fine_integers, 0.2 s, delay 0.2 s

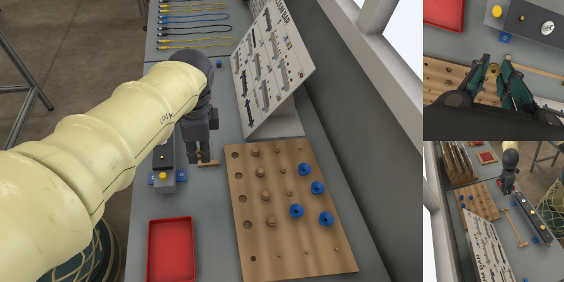R 650 -351 132, 1 0 -100, 48 88 0, 24. Camera 485 -692 668, 31 52 -80, 84 -54 -3
65050,-35108,13157,7682,30377,-42,2444

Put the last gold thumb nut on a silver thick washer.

62066,-27545,13899,-2931,31299,59,46
